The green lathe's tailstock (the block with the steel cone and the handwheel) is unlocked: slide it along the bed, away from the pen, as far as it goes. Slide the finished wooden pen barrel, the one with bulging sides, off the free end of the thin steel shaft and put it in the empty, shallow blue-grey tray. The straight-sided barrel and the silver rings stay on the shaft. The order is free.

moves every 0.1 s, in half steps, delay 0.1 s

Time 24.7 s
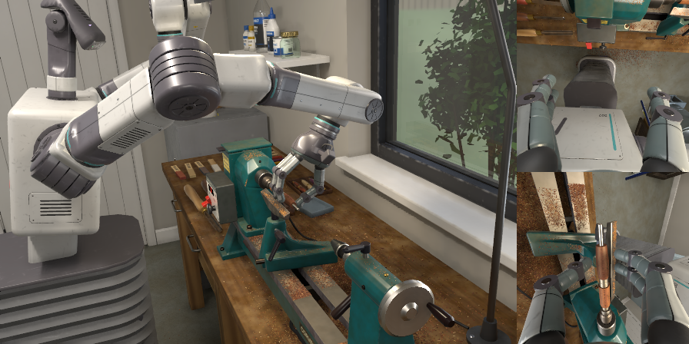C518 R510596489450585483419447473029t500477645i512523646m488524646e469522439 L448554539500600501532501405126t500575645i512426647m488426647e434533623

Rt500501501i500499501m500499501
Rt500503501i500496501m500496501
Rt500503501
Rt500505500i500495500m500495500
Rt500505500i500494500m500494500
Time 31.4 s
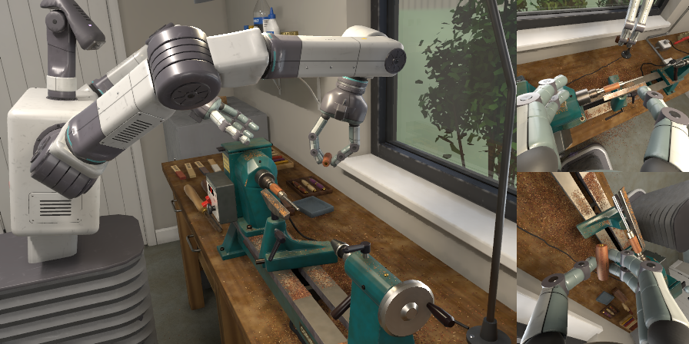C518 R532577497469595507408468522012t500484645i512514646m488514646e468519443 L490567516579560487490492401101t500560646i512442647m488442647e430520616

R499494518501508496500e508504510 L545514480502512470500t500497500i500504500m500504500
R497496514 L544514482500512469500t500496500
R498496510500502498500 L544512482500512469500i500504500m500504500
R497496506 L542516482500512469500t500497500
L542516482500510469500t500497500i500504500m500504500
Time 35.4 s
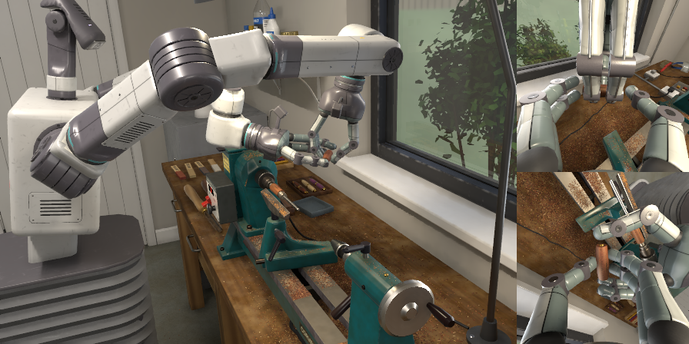C518 R532577501472596509408471526012t500484645i512514646m488514646e469519443 L530578501593526473472500404067t500542645i512458647m488458647e440534600

Lt500499500i500501500m500501500
Lt500497500i500502500m500502500
L498496502t500493500i500505500m500505500
Lt500495500i500505500m500505500
Lt500495500i500505500m500505500
Lt500495500i500505500m500505500
Lt500495500i500505500m500505500
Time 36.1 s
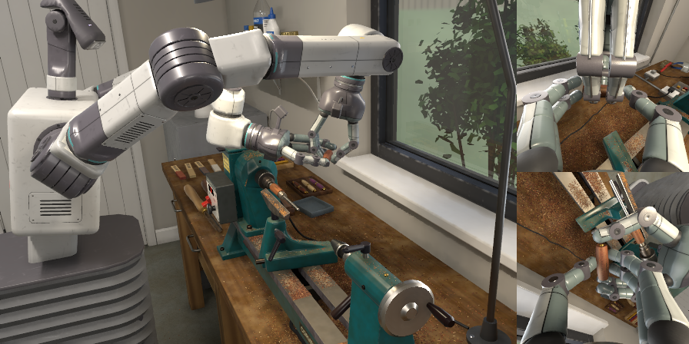C518 R532577501472596509408471526012t500484645i512514646m488514646e469519443 L530578501593526473472500404058t500537646i512463647m488463647e440534600

Lt500495500i500505500m500505500
Lt500495500i500505500m500505500
Lt500499500i500501500m500501500
Lt500496499i500503499m500503499
Lt500492498i500506499m500506499
Lt500489498i500508499m500508499
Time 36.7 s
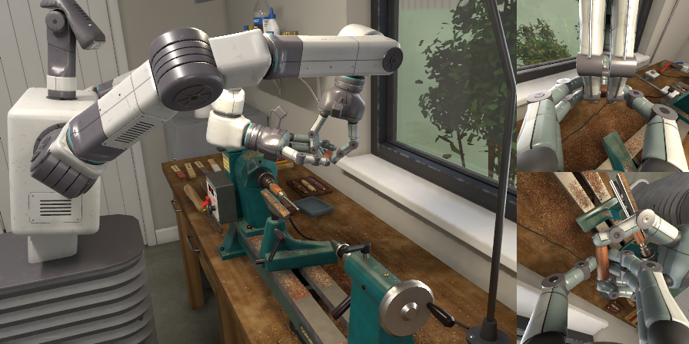C518 R532577501472596509408471526012t500484645i512514646m488514646e469519443 L530578501593526473472500404049t500533646i512467647m488467647e440534600

Lt500490498i500507499
Lt500490498i500508499m500509499
Li500507499
hold
Rt500512495m500491497
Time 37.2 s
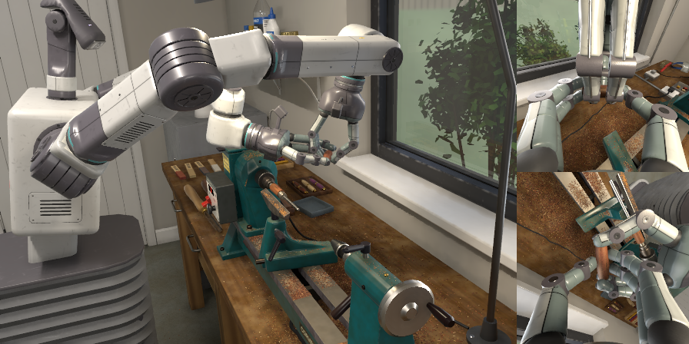C518 R532577501472596508408471526013t500484645i512514646m488514646e469519443 L530578501593526473472500404046t500532645i512469646m488467647e440534600

Rt500506498i500495498m500496498
Rt500499500i500501500m500500499
Rm500501500
Rt500499500i500502500m500501500
Rt500498500i500502500m500502500
Rt500497500i500503500m500503500 Lt500490498i500501500m500510498
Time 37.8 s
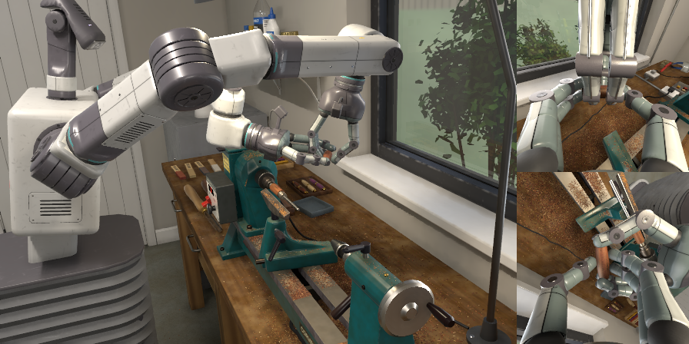C518 R532577501472596509408471526016t500482646i512516647m488517647e469519443 L530578501593526473472500404044t500531645i512472646m488467647e440534600

Rt500491500i500509500m500509500
Rt500490500i500511500m500510500
hold
hold
hold
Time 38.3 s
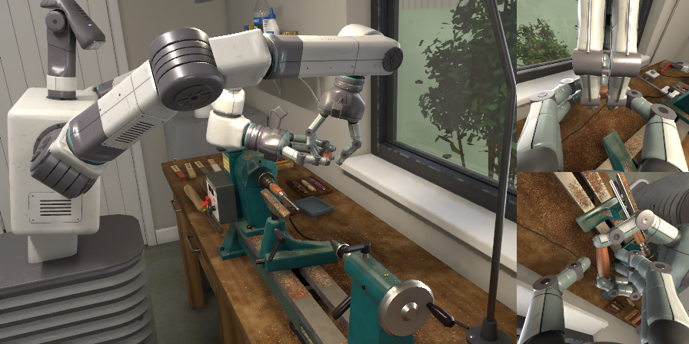C518 R532577501472596509408471526037t500472646i512526647m488527647e469519443 L530578501593526473472500404044t500530645i512472646m488466647e440534600

Lt500491498m500512498
hold
R498494502
R498488500
R500484500
R502478500
R504472501
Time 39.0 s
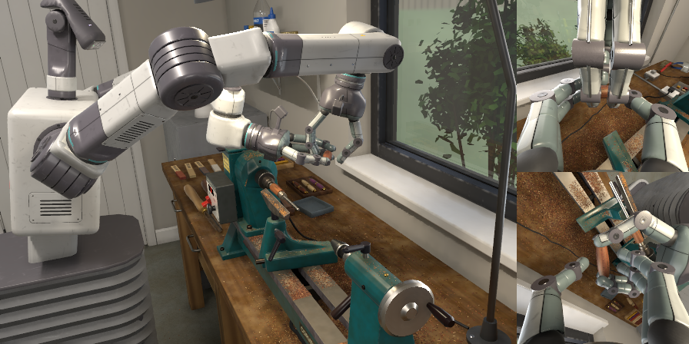C518 R533575500472596509408471526040t500471646i512528647m488528647e469519444 L530578501593526473472500404044t500530645i512472646m488466647e440534600

R504468499t500499500i500501500
R505466495
R510468490498500498500m500501500
R513472486499500496500
R514478480497498493500t500499500i500501500m500501500
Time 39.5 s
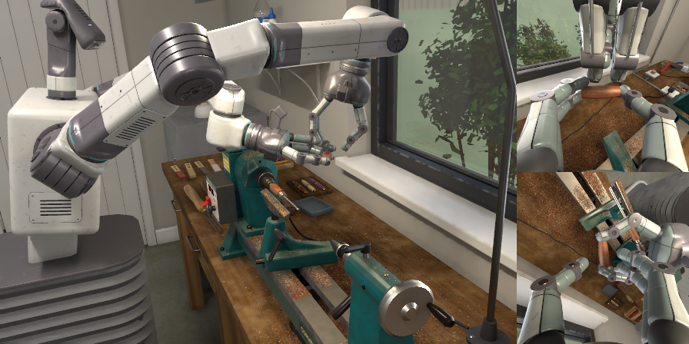C518 R535568499472596508408471526041t500470646i512528647m488528647e469517446 L530578501593525473472500404044t500530645i512472646m488466647e440534600

R515488474498496491500
R514494470498494489500m500501500
R514496470498496489500
R516496470496496489500i500501500
R515494472496496489500
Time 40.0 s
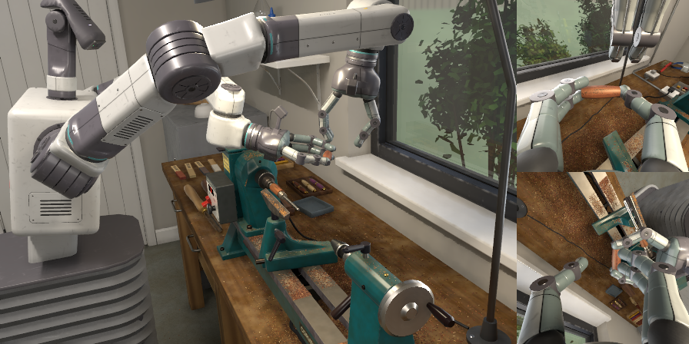C518 R541565492480598506405479524043t500469646i512529647m488529647e468516445 L530578501593526473472500404044t500530645i512472646m488466647e440534600

R515492474498496491500
R513494476498496491500
R510496480497496493500t500499500m500501500
R507496485499496494500
R504496491499498496500
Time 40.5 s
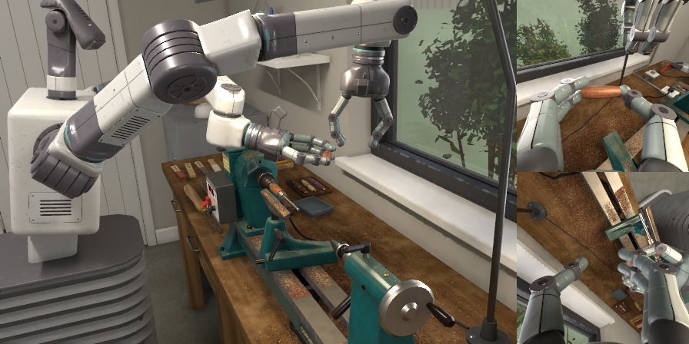C518 R546564485487599503403487520043t500469646i512530647m488530647e467516443 L530578501593526473472500404044t500530645i512472646m488466647e440534600

R501496494e506512501
hold
hold
R496496501500500498500
hold
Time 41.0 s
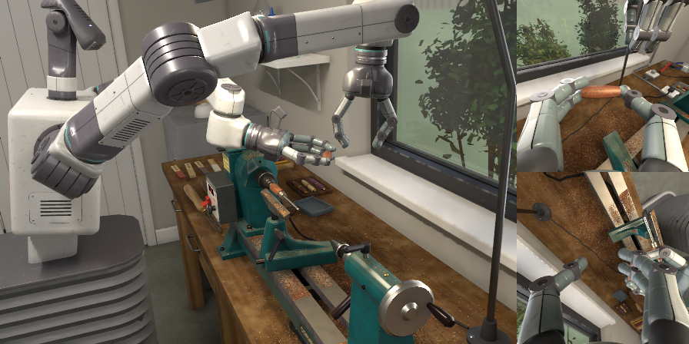C518 R547564483489599502403489519044t500469646i512530647m488530647e467517442 L530578501593526473472500404044t500530645i512472646m488466647e440534600

hold
L497496504
L499496508
L497496514
L496496520e500496512
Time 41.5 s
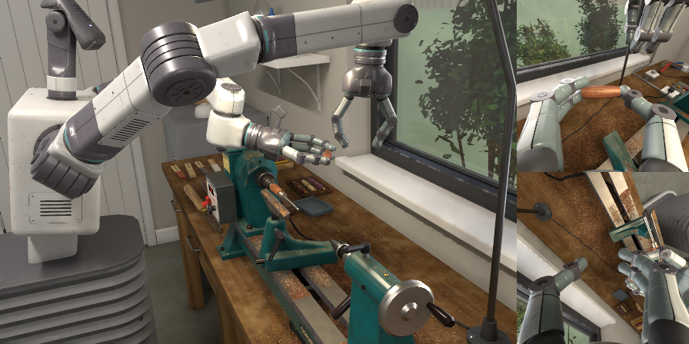C518 R547564483490599503402490519044t500469646i512530647m488530647e466517441 L530578502593526473472500404044t500530645i512472646m488466647e440534601

L497494528e497492518
L495494536
L497492546
L496496552
L499492561499498504500
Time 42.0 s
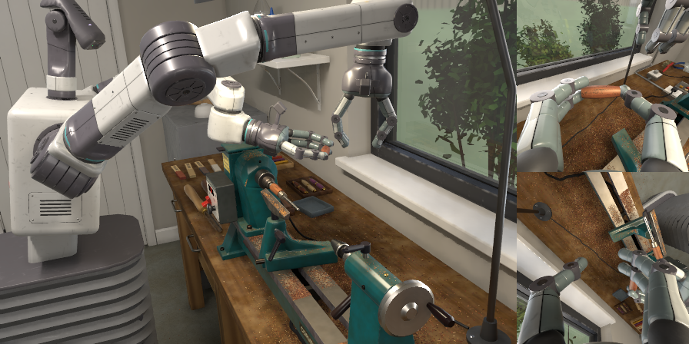C518 R547564483490599503402490519044t500469646i512530647m488530647e466516441 L530577510593525473472500404044t500530645i512472646m488466647e438532608

L498490565498494510500
L497490571499492514500
L498488577499490518500e476478542
L498488585498488522500
L501486592498486522500
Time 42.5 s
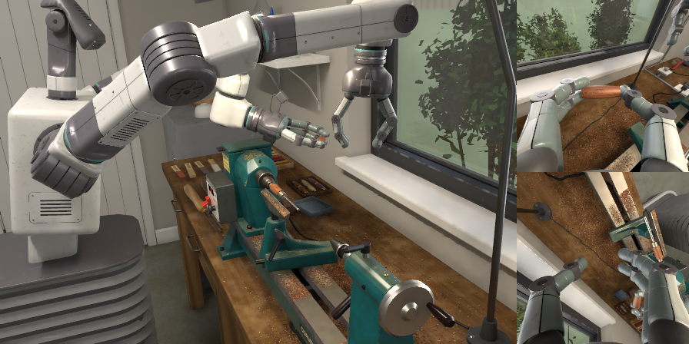C518 R547564483490599503402490519044t500469646i512530647m488530647e466517441 L530576528591534478478497402044t500530645i512472646m488466647e433529621

L501488592498488522500
L500488596497488524500
L498488593497488524500
L495488589498488522500
L497486591498488522500
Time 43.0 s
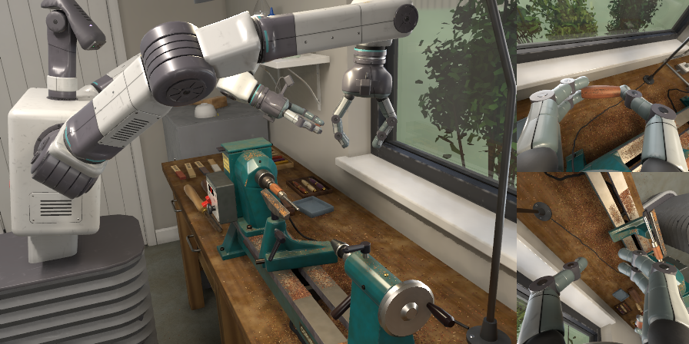C518 R547564483490599503402490519044t500469646i512530647m488530647e466517441 L531574553584553488491491401044t500530645i512472646m488466647e425527635

L499484589498488522500
L499486591498486522500e485508526
L499490591498488522500e485508524
L498494593497488524500
L497498593497488524500
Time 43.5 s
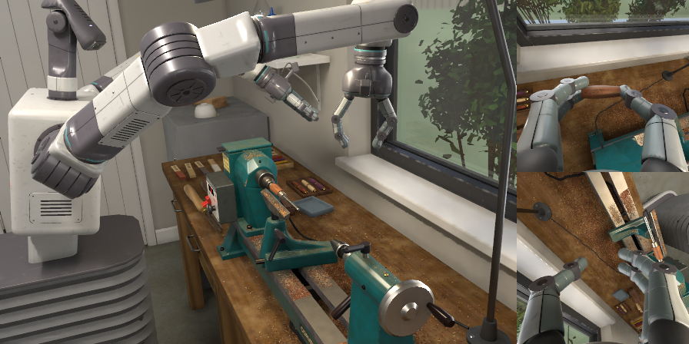C518 R547564483490599503402490519044t500469646i512530647m488530647e466517441 L530571578572569496505489401044t500530645i512472646m488466647e418528645

L498504593498488522500
L501512592498486522500
L500526586498486522500
L499538579498488522500
L500552573498488522500m500513497
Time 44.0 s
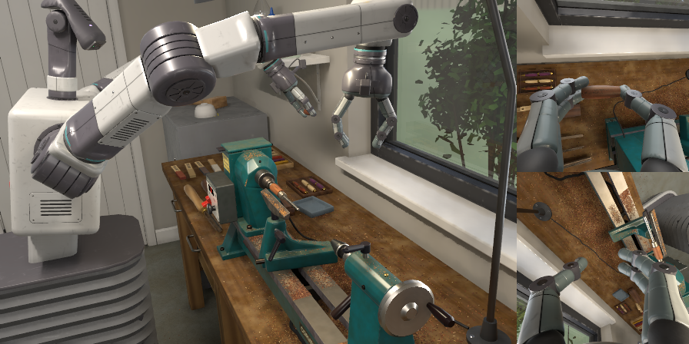C518 R547564483490599503402490519044t500469646i512530647m488530647e466517441 L530575603556583501519489403044t500530645i512472646m488466647e416533650

L502562565498488522500
L502572551500488522500
L505580540500486522500
L503582527498486522500
L500584520498488522500e537534468
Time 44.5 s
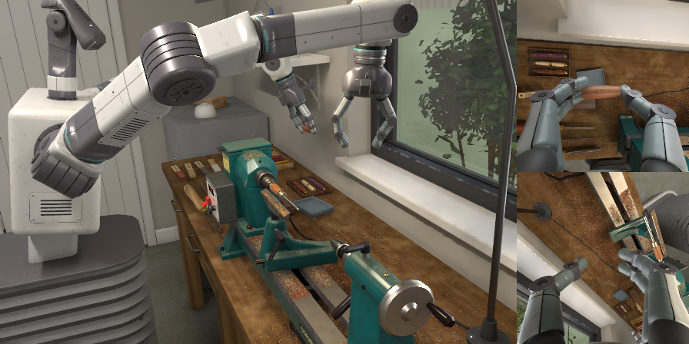C518 R547564483490599503402490519044t500469646i512530647m488530647e466517441 L531594619536593505532492406044t500530645i512472646m488467647e421541648

L499586514498488520500
L498588510498488520500
L499588508498488520500
L499582506498488520500
L499576504499492514500
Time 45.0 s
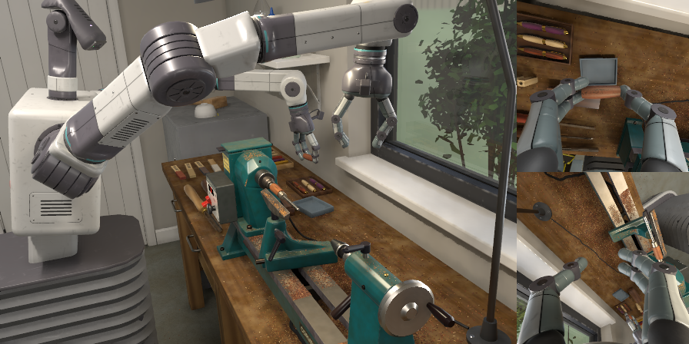C518 R547564483490599503402490519044t500469646i512530647m488530647e466517441 L532618623516599506544498410044t500530645i512472646m488467647e430552640

L497570504
L497560506
L497556506
L499550504
L499540504
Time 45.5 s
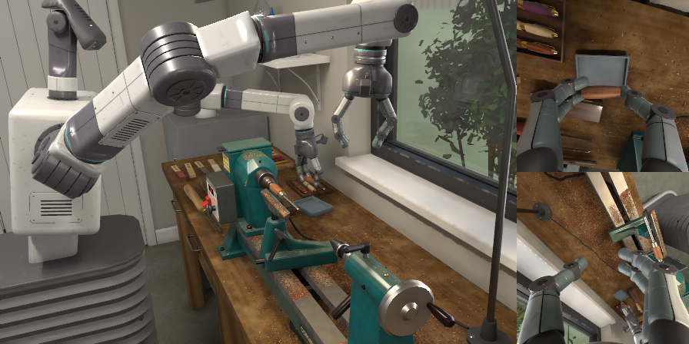C518 R547564483490599503402490519044t500469646i512530647m488530647e466517441 L532638624509599506547501412044t500530645i512472646m488467647e434563635

L498532502
L498526500
L498516502
L496508501
hold
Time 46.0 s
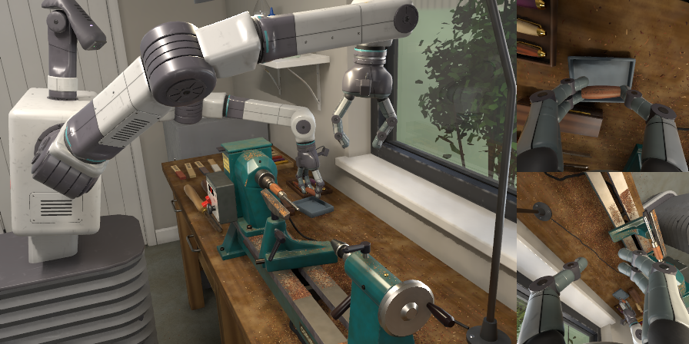C518 R547564483490599503402490519044t500469646i512530647m488530647e466517441 L533647624509599506547501412044t500530645i512472646m488467647e435568633

L496498501
L496498501
hold
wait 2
L496498501
L496500501
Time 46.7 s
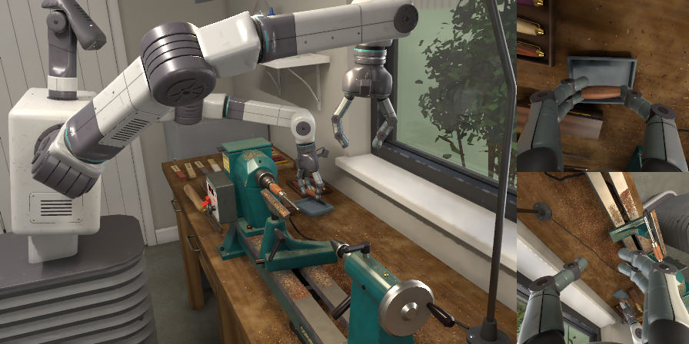C518 R547564483490599503402490519044t500469646i512530647m488530647e466517441 L533648624509599506547501412044t500530645i512472646m488467647e435568633

L496504501
L496506501
L498510502
L498514502
L496516499
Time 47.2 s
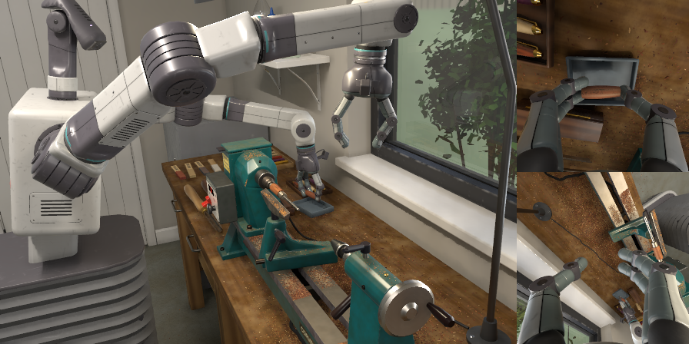C518 R547564483490599503402490519044t500469646i512530647m488530647e466517441 L533650624509599506547501412044t500530645i512472646m488467647e436570632

L496516499
L496516501
L495514503
L496510501
L496506501
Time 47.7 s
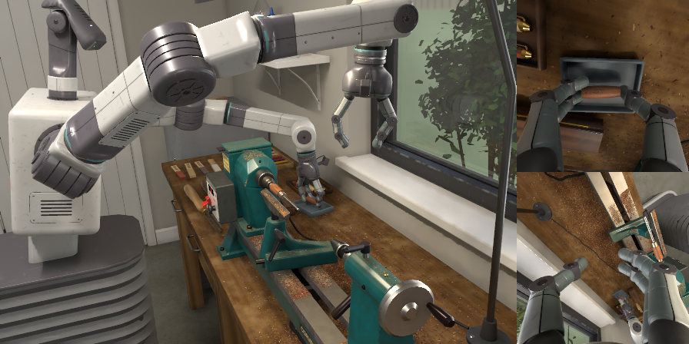C518 R547564483490599503402490519044t500469646i512530647m488530647e466517441 L533655624509599506547501412044t500530645i512472646m488467647e436573631

L496504501
L496502501
hold
hold
hold
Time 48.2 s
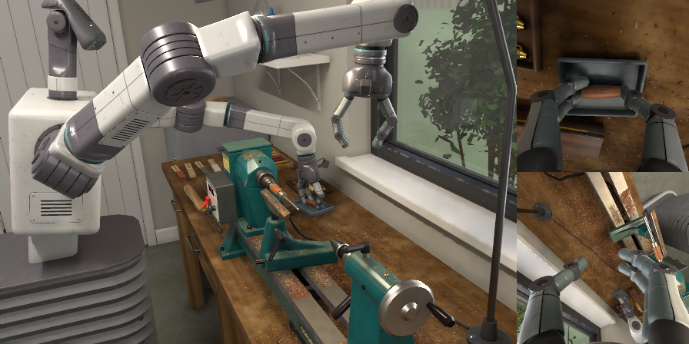C518 R547564483490599503402490519044t500469646i512530647m488530647e466517441 L533657624509599506547501412044t500530645i512472646m488467647e436574630

Lt500496499i500501500m500506499
Lt500501500i500501500m500501500
Li500499500m500499500
Lt500501500i500498500m500498500
Lt500502500i500496500m500498500
Lt500503500i500496500m500498500
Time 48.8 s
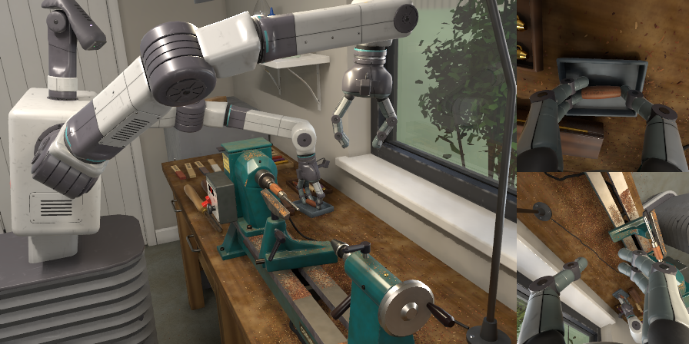C518 R547564483490599503402490519044t500469646i512530647m488530647e466517441 L533657624509599506547501412047t500532646i512472646m488464647e436574630

Lt500509500i500490500m500492500
Li500491500m500494500
Li500493500m500497500
Lt500502500m500501500
Li500498500
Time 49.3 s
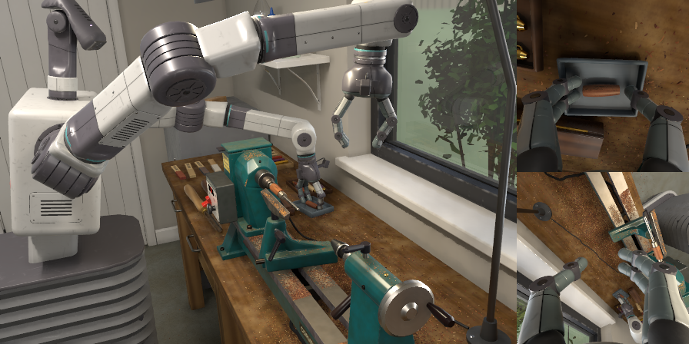C518 R547564483490599503402490519044t500469646i512530647m488530647e466517441 L533657624509599506547501412064t500541646i512462646m488458647e436574630

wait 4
L494498499
hold
hold
hold
Rt500496500i500504500m500504500 L496494501
Rt500498500i500503500m500502500 L496490501
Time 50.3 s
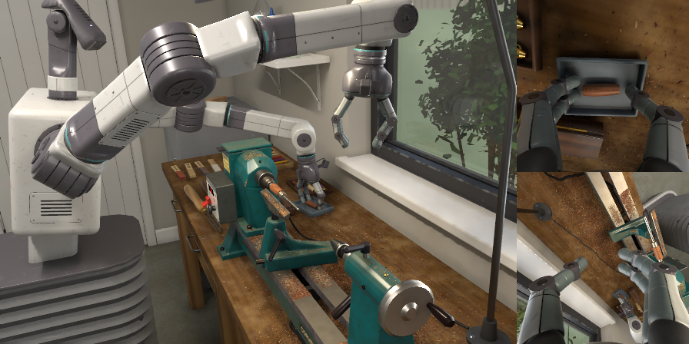C518 R547564483490599503402490519045t500468646i512530647m488530647e466517441 L533657624509599506547501412065t500541646i512460646m488459647e436574630

Rt500493500i500507500m500507500 L496484501
Rt500498500i500502500m500502500 L494478501
Rt500493500i500507500m500507500 L494472499
Rt500498500i500502500m500502500 L494468499t500502500i500498500m500498500
Rt500493500i500507500m500507500 L494460499
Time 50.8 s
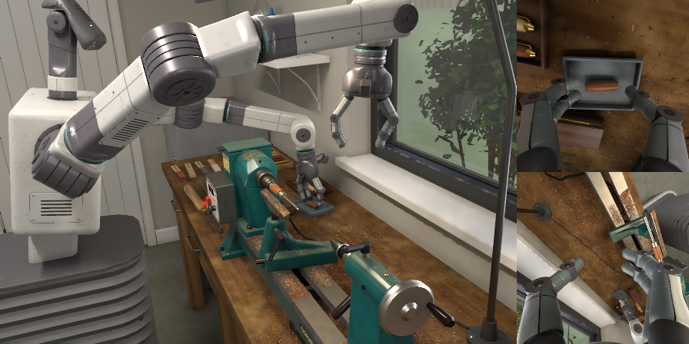C518 R547564483490599503402490519058t500461646i512537647m488537647e466517441 L532652624510599506547501412065t500541646i512460646m488459647e435571632

Rt500498500i500502500m500502500 L494452501t500503500i500497500m500498500
Rt500493500i500507500m500507500 L493446503t500506500i500494500m500494500
Rt500498500i500503500m500503500 L491442502t500502500i500497500m500497500
Rt500493500i500507500m500507500 L492444500t500506500i500493500m500493500
Rt500498500i500503500m500503500 L491446502t500503500i500497500m500497500
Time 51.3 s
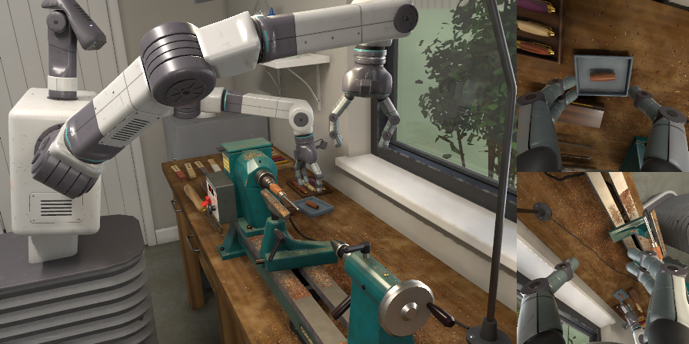C518 R547564483490599503402490519070t500456646i512543647m488543647e466517441 L531639624510599506547501412074t500546646i512455646m488455647e434564636

Rt500493500i500507500m500507500 L489446502t500508500i500493500m500493500
Rt500497500i500503500m500503500 L487442502t500502500i500498500m500498500
Rt500493500i500507500m500507500 L487444504t500506500i500493500m500493500
Rt500498500i500502500m500502500 L485446503t500501500i500498500m500498500
Rt500493500i500507500m500507500 L485450503t500506500i500494500m500494500
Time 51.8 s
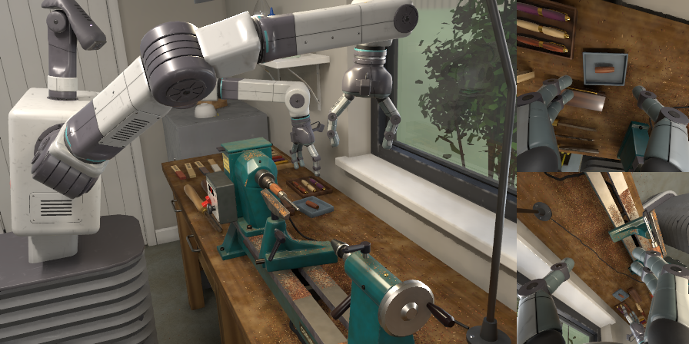C518 R547564483490599503402490519086t500448646i512551647m488551647e466517441 L529625625510599506547501412090t500554646i512447647m488447647e431557639

Rt500498500i500502500m500502500 L487454504t500502500i500499500m500499500
Rt500494500i500506500m500506500 L487462504t500507500i500494500m500494500
Rt500499500i500502500m500502500 L489464506t500502500i500498500m500498500e498482498
Rt500493499i500507499m500507499 L489472504t500506500i500493500m500493500
Rt500498499i500502499m500502499 L489476502t500501500i500498500m500498500
